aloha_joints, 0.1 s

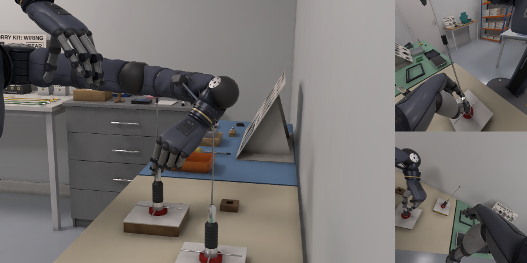R joints 113 28 -78 104 -101 98 -106, 509 -61 349, 0 0 -100, 100 0 0, 96, tips 15 -12 123, 21 106 124, 4 106 125, -13 107 122, -28 104 102. L joints 84 23 -82 46 126 -98 -59, 566 137 131, -44 2 -90, 8 100 -1, 3, tips 16 -34 124, 16 -58 125, 6 -45 63, -10 -43 56, -22 -42 51. Torso joints 679. Camera 1081 -710 450, -43 87 -23, 89 45 1
[1.462, 0.405, -1.424, 0.808, 2.200, -1.718, -1.036, 0.03, 0.016, -0.034, 0.124, 0.016, -0.058, 0.125, 0.006, -0.045, 0.063, -0.010, -0.043, 0.056, -0.022, -0.042, 0.051, 1.966, 0.497, -1.358, 1.822, -1.763, 1.713, -1.853, 1.00, 0.015, -0.012, 0.123, 0.021, 0.106, 0.124, 0.004, 0.106, 0.125, -0.013, 0.107, 0.122, -0.028, 0.104, 0.102, 0.679]

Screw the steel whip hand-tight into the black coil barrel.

[1.465, 0.403, -1.428, 0.809, 2.195, -1.718, -1.031, 0.00, 0.017, -0.051, 0.118, 0.019, -0.043, 0.119, 0.006, -0.045, 0.062, -0.011, -0.043, 0.055, -0.022, -0.042, 0.051, 1.966, 0.498, -1.357, 1.822, -1.762, 1.713, -1.854, 1.00, 0.015, -0.012, 0.123, 0.021, 0.106, 0.124, 0.004, 0.106, 0.125, -0.013, 0.107, 0.122, -0.028, 0.104, 0.102, 0.679]
